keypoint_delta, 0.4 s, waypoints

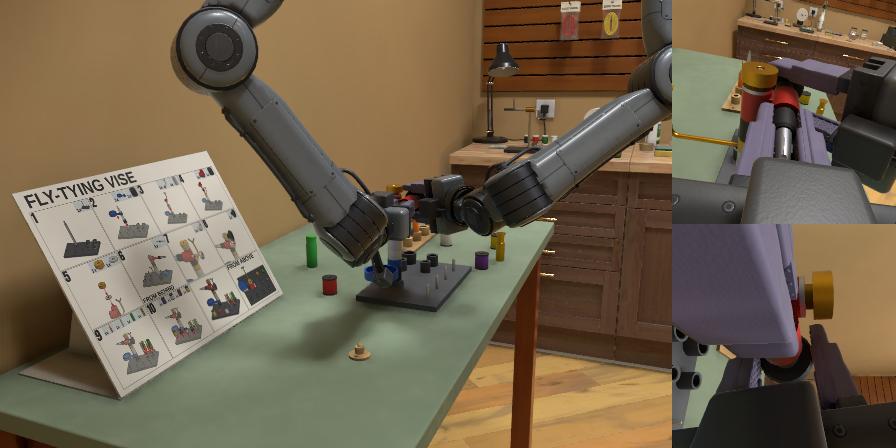R 137 257 1188, -47 12 88, -13 -99 6, 42. L 108 257 1126, 43 0 90, 90 0 -43, 19. Base. Camera 424, -1 24 97, 100 3 0

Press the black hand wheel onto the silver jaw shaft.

R499500497498489500500509499 L500500501483499508517499492 B500500500
